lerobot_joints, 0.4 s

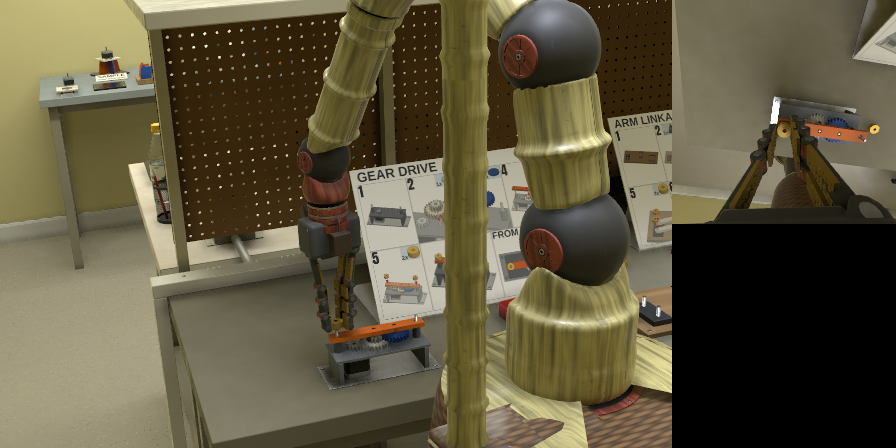R joints -16 11 32 108 0 30 -167, 476 126 110, -1 -1 -100, 5 -100 0, 20. Torso joints 244. Base. Camera -763 663 783, 86 -38 -35, -42 -91 -5
{"j1.pos": -15.7, "j2.pos": 11.1, "j3.pos": 32.0, "j4.pos": 107.8, "j5.pos": -0.1, "j6.pos": 29.7, "j7.pos": -167.0, "grip.pos": 15, "t1.pos": 244.5, "forward.pos": 0.0, "left.pos": 0.0, "turn_left.pos": 0.0}

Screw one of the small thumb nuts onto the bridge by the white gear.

{"j1.pos": -15.7, "j2.pos": 10.3, "j3.pos": 31.7, "j4.pos": 108.2, "j5.pos": -0.2, "j6.pos": 30.2, "j7.pos": -167.1, "grip.pos": 8, "t1.pos": 244.4, "forward.pos": 0.0, "left.pos": 0.1, "turn_left.pos": 0.0}
